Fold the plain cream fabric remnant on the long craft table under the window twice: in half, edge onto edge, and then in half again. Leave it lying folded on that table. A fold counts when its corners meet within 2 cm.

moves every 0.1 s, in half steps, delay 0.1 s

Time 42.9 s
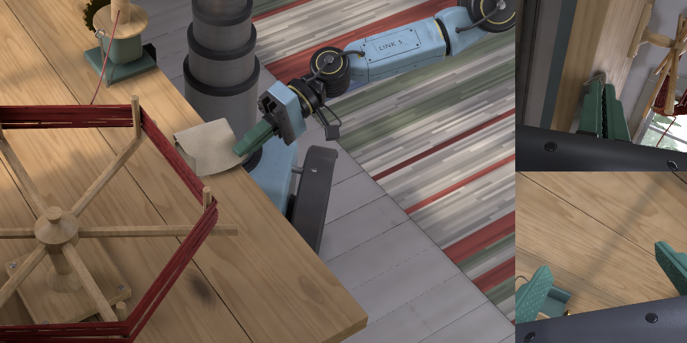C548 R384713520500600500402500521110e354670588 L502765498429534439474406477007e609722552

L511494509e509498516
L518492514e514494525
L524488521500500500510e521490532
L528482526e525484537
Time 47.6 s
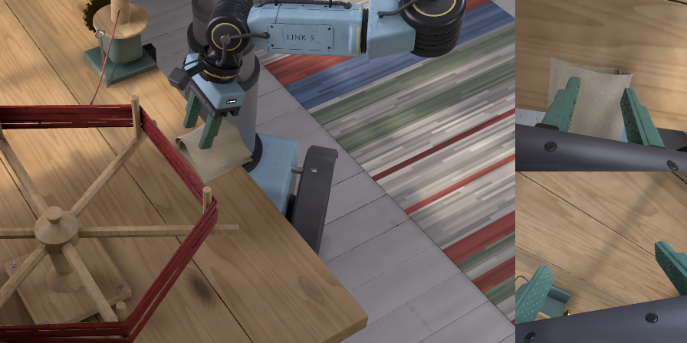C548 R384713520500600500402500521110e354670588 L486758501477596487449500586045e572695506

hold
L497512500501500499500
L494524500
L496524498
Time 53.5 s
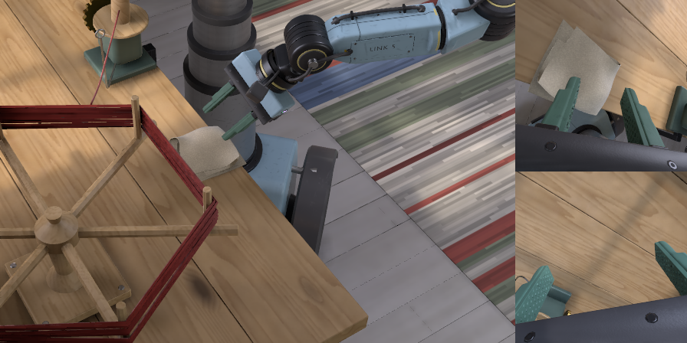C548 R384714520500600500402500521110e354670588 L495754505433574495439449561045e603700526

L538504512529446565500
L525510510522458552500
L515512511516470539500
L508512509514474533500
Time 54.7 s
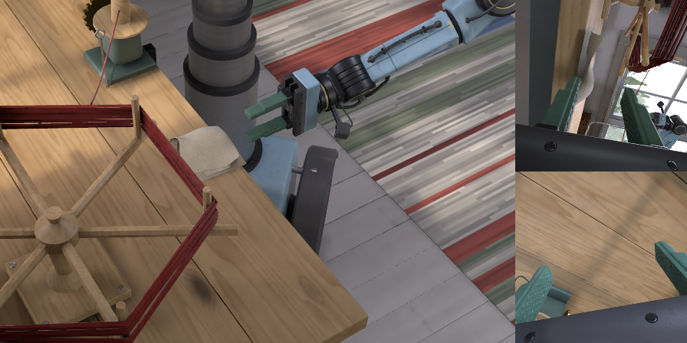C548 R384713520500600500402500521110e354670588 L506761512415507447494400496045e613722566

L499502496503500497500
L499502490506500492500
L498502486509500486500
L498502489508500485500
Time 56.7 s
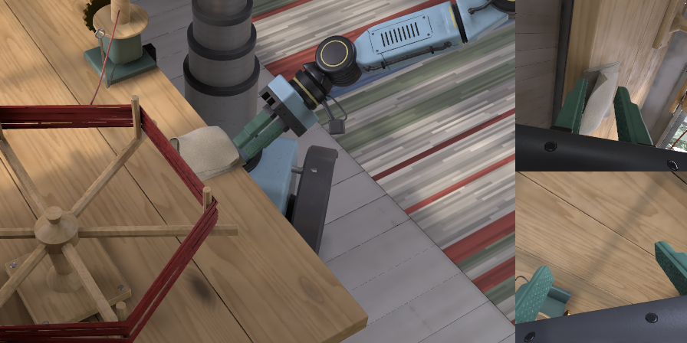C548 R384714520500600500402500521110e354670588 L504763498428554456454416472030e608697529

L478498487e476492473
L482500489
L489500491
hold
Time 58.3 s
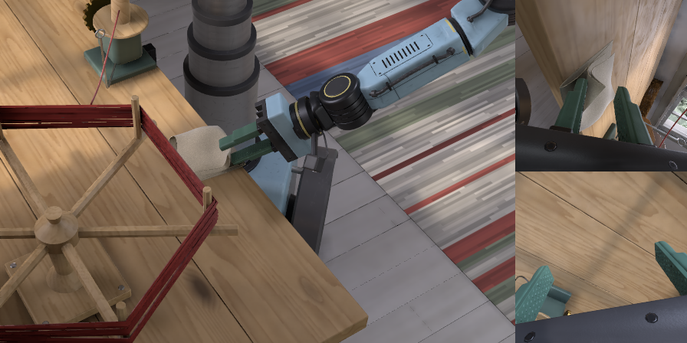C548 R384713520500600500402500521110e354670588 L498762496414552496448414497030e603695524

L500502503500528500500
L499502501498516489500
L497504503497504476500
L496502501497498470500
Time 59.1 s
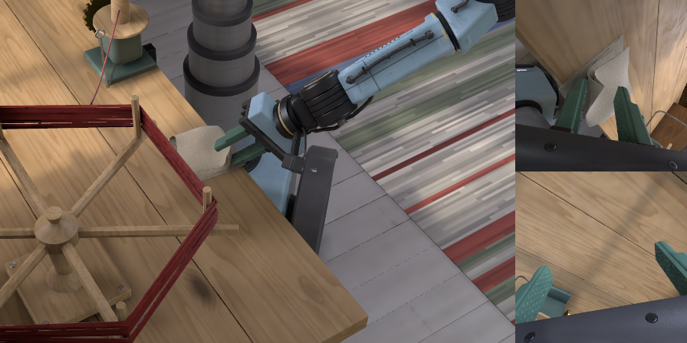C548 R384713520500600500402500521110e354670588 L497763496431572509429430508030e594683514

L500506500498494467500e439440468
L499508501499496469500e442456474
L500508500498496467500e446470478
L500508500498496467500e456484483
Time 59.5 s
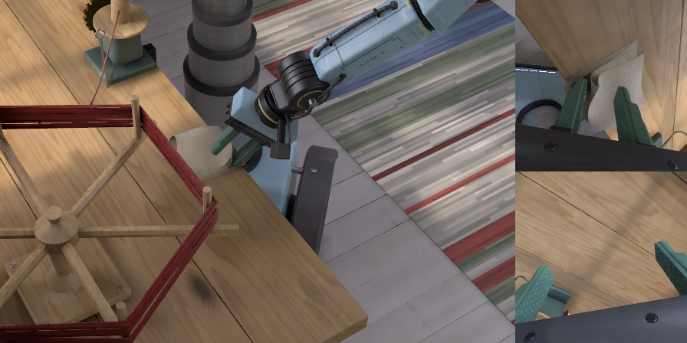C548 R384714520500600500402500521110e354671588 L497764496449586506414449507030e581670507

L500508500497494470500e461494486
L500506500498496480500
L499500499
hold
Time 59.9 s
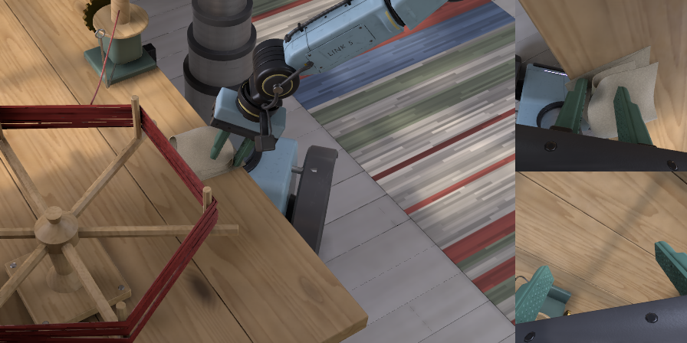C548 R384714520500600500402500521110e354671588 L497766496468595502405468505030e573668504

hold
L501500501500500500488
L501502501500500500477e513512502
L503502500e520520504
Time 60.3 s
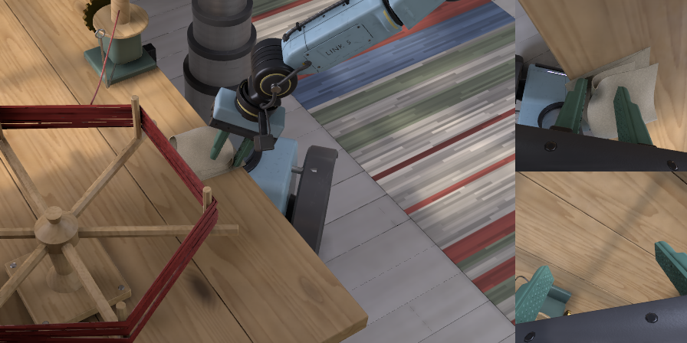C548 R384713520500600500402500521110e354671588 L498766496468595502405468505028e573668504

L503504500500500500487e517518504
L503506500e514514504
Le507514502
L504504502500500500500
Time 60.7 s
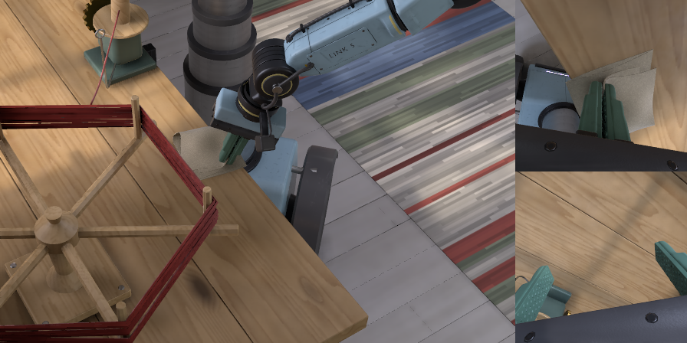C548 R384714520500600500402500521110e354670588 L498766496468595502405468505002e576671505

hold
L501506501
hold
hold
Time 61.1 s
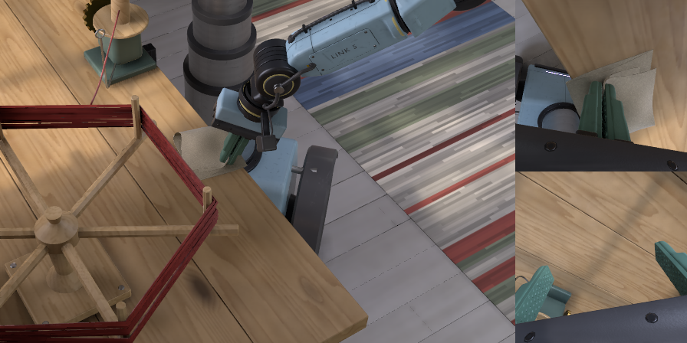C548 R384714520500600500402500521110e354670588 L498766496468595502406468505002e577672505

L504490502499492520500e553524520
L510476502495486545500e599544548
L510468505482486564500e627568577
L504462507469488573500e623582596
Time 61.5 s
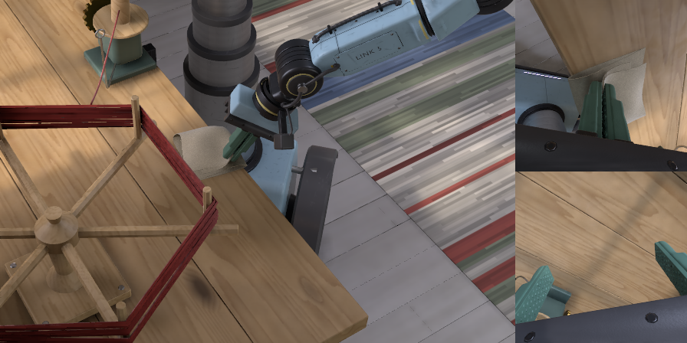C548 R384713520500600500402500521110e354671588 L499763496448586496414448500002e587677509

L504468510465494560500e595582595
L502474511465500539500e561570577
L498480510467502526500
L498484510467502524500
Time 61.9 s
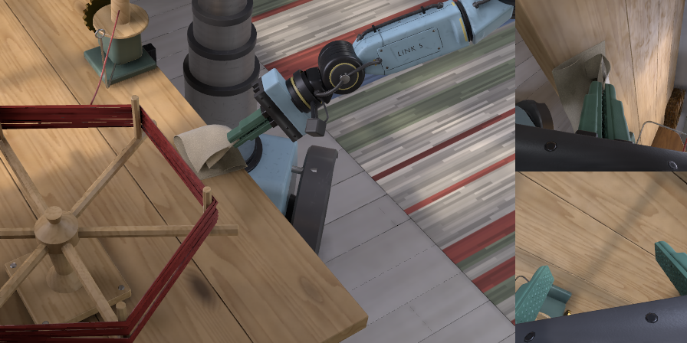C548 R384714520500600500402500521110e354670588 L500757499421557477439422515002e607693527

L500484508468500521500
L501482510468500521500
L498480513462502518500
L495480515454504512500
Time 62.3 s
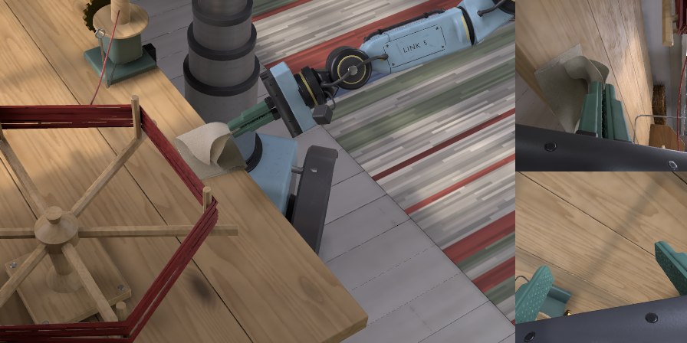C548 R384713520500600500402500521110e354670588 L499753501413538467452419535002e613706541

L493478519447504510500
L492476521444504510500
L490474528433504506500
L485470540411504496500
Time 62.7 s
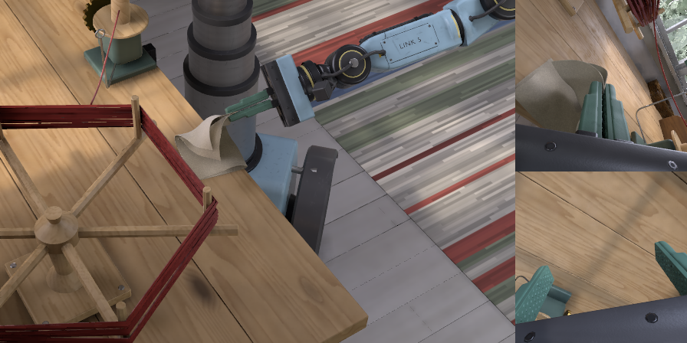C548 R384713520500600500402500521110e354670588 L497748506410516461460437566002e612720557

L482472549397504487500
L480478550400500482500
L482486540420496483500
L490492522458498489500
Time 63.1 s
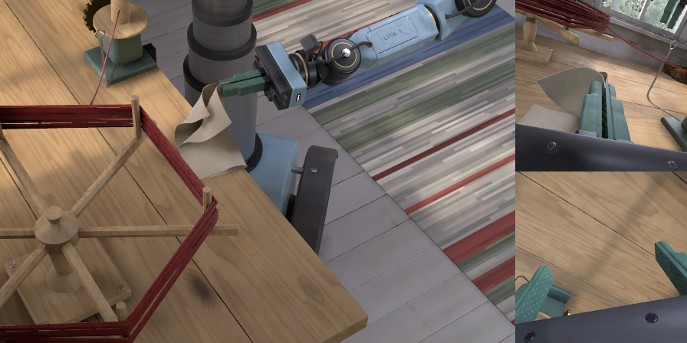C548 R384713520500600500402500521110e354670588 L493743516409496459459499591002e605734579

hold
L499500499499500499500
hold
hold
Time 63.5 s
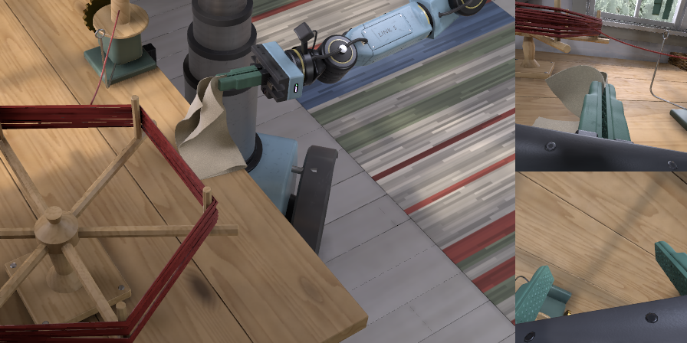C548 R384713520500600500402500521110e354670588 L492742517409494459459511591002e602737584

hold
hold
hold
hold
L491502505495500483500
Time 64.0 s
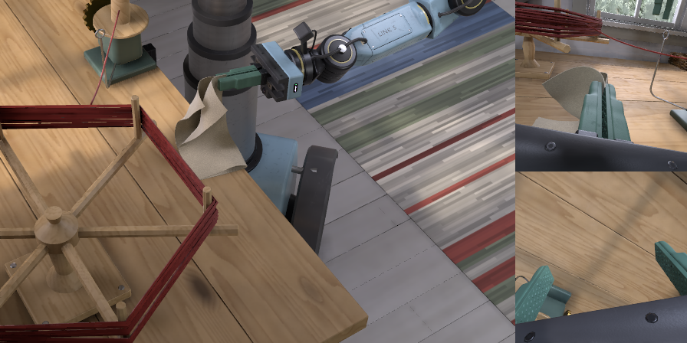C548 R384713520500600500402500521110e354670588 L492742517409494459459510591002e602737584

L485502510491498465500
L485500510490498458500
L488504513485498457500e531434376
L484516527469498456500e501474432
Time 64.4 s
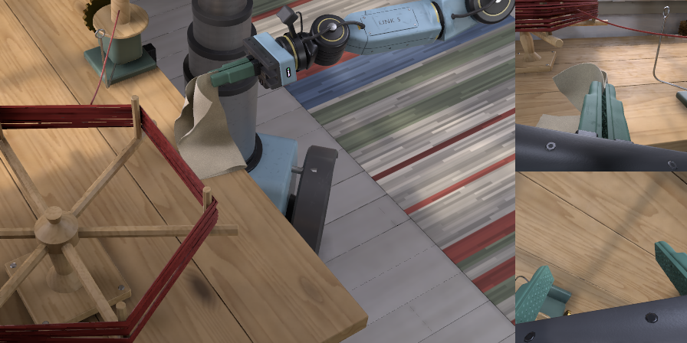C548 R384713520500600500402500521110e354670588 L490742519410512458462527589002e609728567

L473524545449500457500e476518482
L467530551441502461500e464542505
L469532544447502467500e464544514
L481520527469500480500e477528510
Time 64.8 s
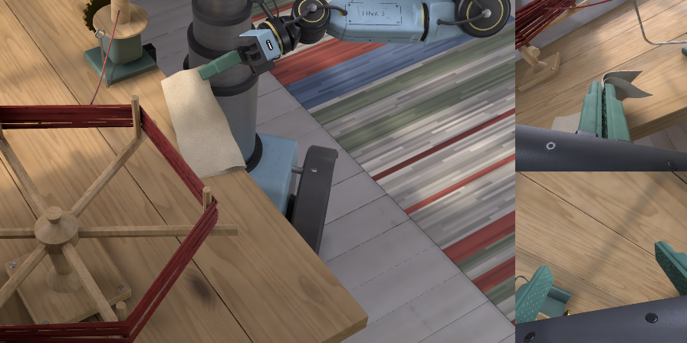C548 R384714520500600500402500521110e354670588 L484748528415522451476566571002e606729559

hold
hold
hold
hold
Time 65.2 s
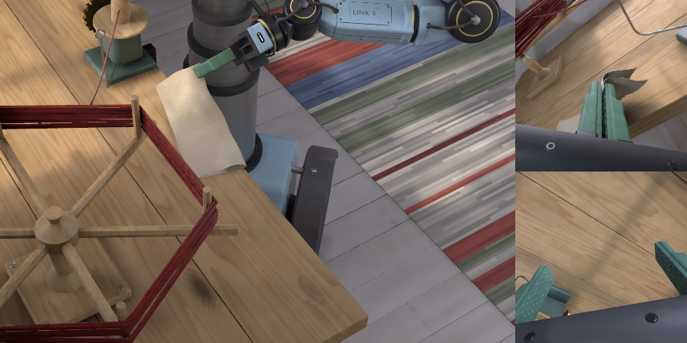C548 R384713520500600500402500521110e354670588 L483749531417522449480573565002e603732560

hold
hold
hold
L500502500497500500500
hold
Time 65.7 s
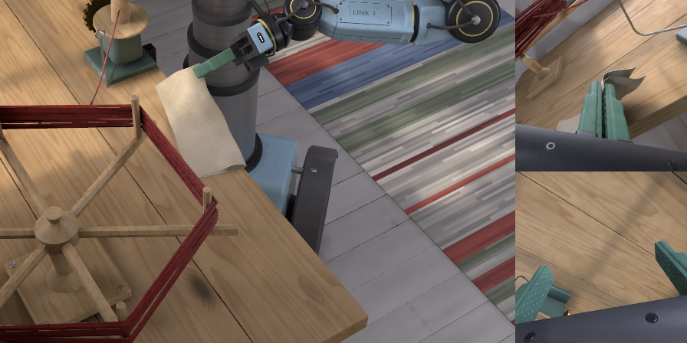C548 R384713520500600500402500521110e354670588 L483749530417522449480574565002e603732560

L500500500500500500500
hold
hold
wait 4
L516492491507510505500
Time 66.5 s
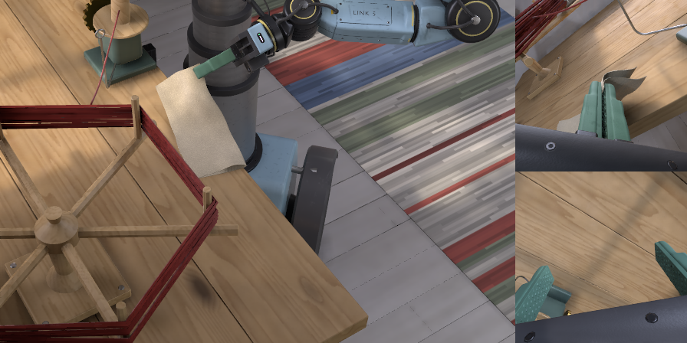C548 R384713520500600500402500521110e354670588 L483749530417522449480574564002e603732560

L532484479514522509500
L538482471519526512500
L534484469519524512500
L526490463521522511500
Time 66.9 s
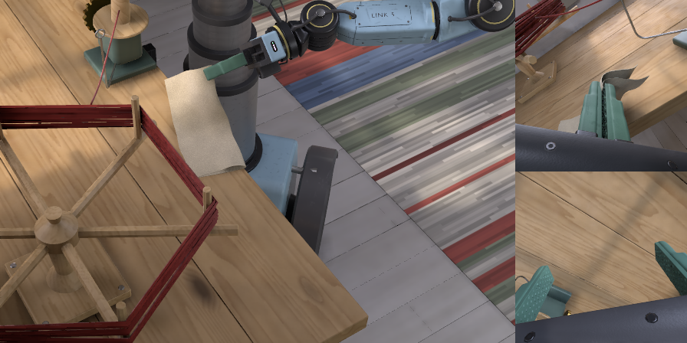C548 R384713520500600500402500521110e354670588 L488747527410521461484567573002e611722557

L522496456521518511500
L518506451518516508500
L517514453518512505500
L515520454520510504500
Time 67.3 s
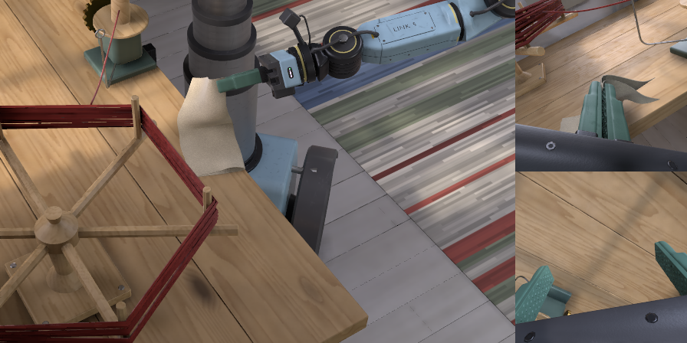C548 R384713520500600500402500521110e354670588 L493746518404518477490554584002e614716554

L514528455521506503500
L514532458525502501500
L512532462528500502500
L508520476518500502500
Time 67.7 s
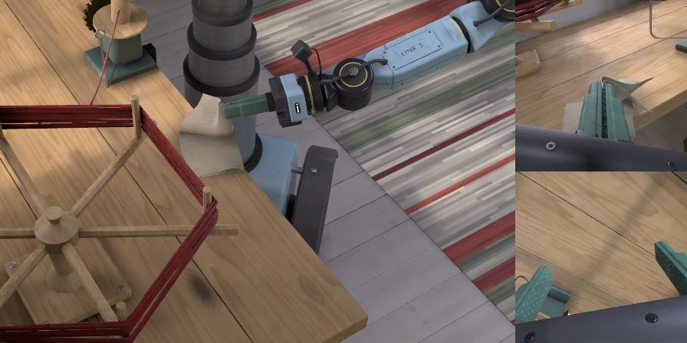C548 R384713520500600500402500521110e354670588 L497752508403519485493539592002e612716550

hold
L500502500
hold
hold
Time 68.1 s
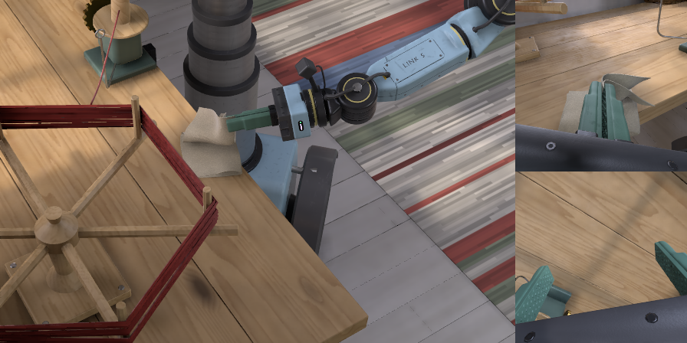C548 R384713520500600500402500521110e354670588 L498754505403519486493531595002e611717548

hold
hold
hold
L499504496520498501500
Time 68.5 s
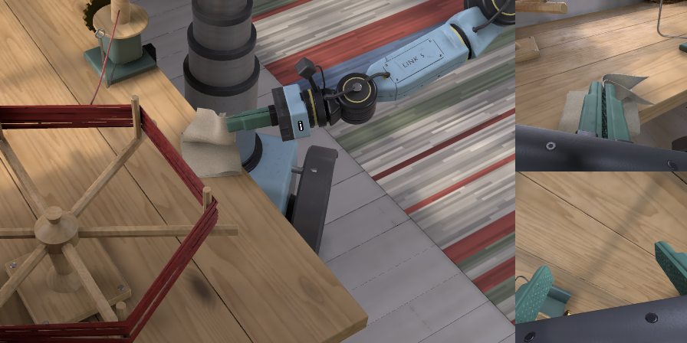C548 R384713520500600500402500521110e354670588 L498754505403519486493532595002e611717548

L499506490541496504500
L502506487547494504500
L502508487547494504500
L502508487548494506500
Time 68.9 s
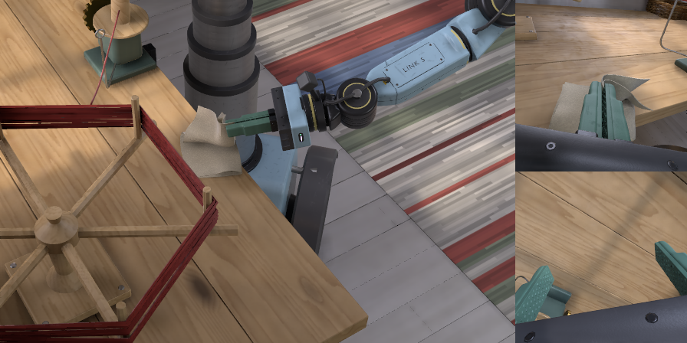C548 R384713520500600500402500521110e354670588 L498756503403521488489505599002e610716545

L502508487546494507500
L501508489546494507500
L501508489546494507500
L502508487545494505500
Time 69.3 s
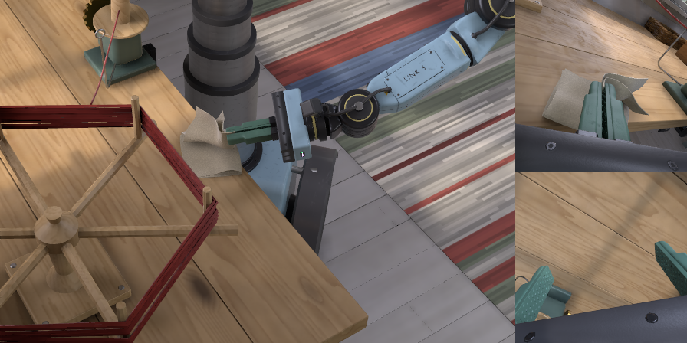C548 R384713520500600500402500521110e354670588 L498757500402520490484469594002e609714542

L503508489545494505500e493502493
L503508489546492507500
L502508490544492507500
L502506493527496503500
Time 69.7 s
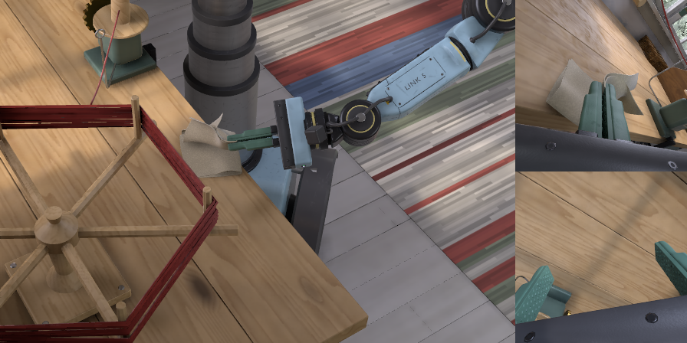C548 R384713520500600500402500521110e354670588 L499759498402519491482439577002e607714540

hold
L500500500
hold
hold
